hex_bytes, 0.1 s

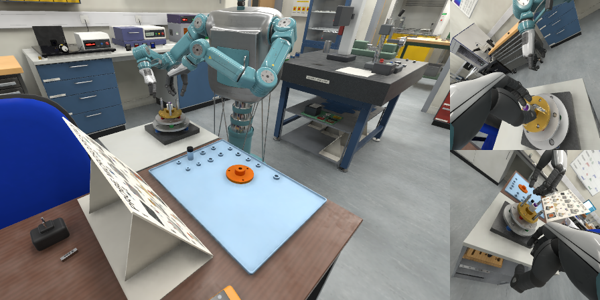R -355 400 1126, 1 100 0, 39 0 -92, 30, tips 16 16 107, 16 78 108, 6 44 74. L -200 329 989, -4 100 2, 98 4 -18, 21, tips 15 -29 125, 24 -64 125, 6 -65 125. Base. Camera 514, 2 53 85, 100 -3 0

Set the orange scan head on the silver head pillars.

800800800800800800B068008008008008008008008008007A38697EA8008008009DC80084E8008007BD8008007B8800800800800
